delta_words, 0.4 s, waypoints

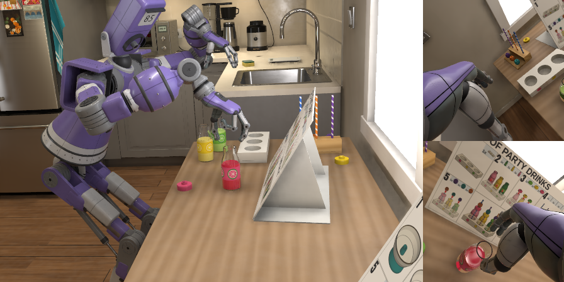R 27 386 1349, 0 100 0, 96 0 -28, 58, tips 15 11 124, 23 84 125, 6 84 125, -10 40 66. L 17 253 1914, 0 100 0, -96 0 28, 96, tips 15 12 123, 21 -106 124, 4 -106 125, -13 -107 122. Base. Camera 548, -2 28 96, 100 6 0

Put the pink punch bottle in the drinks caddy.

R left 1 down 39 near 2 open 2t500499500i500501500m500500500r500500501 L right 0
